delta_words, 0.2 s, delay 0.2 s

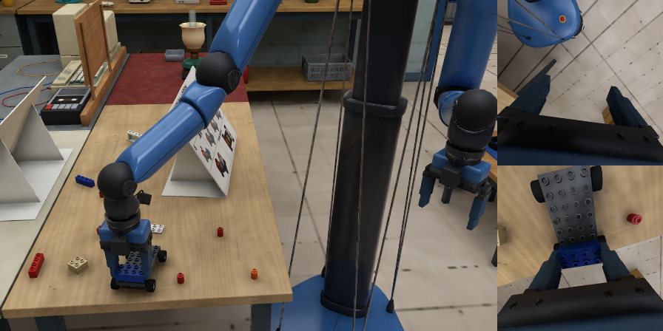R -248 683 751, 0 100 -1, 100 0 -10, 62. L 413 537 773, 0 100 0, 67 0 -74, 94. Base. Camera 737, 0 49 87, 100 -1 0

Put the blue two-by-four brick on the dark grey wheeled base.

R right 1 down 13 away 3 tipaway 0 close 10 L left 2 near 1 tipaway 0 B500500500
